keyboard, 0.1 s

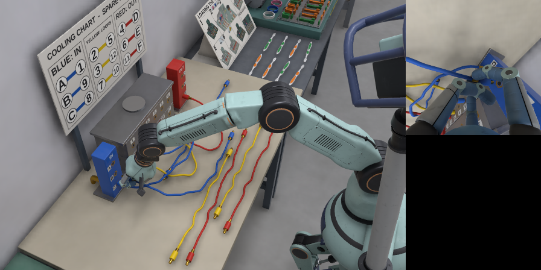R -227 1060 810, -32 94 15, -85 -35 39, 16, tips 0 28 101, 10 0 131, -10 0 131. Base. Camera 2014, -1 72 69, 100 1 0

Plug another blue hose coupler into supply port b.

> x15
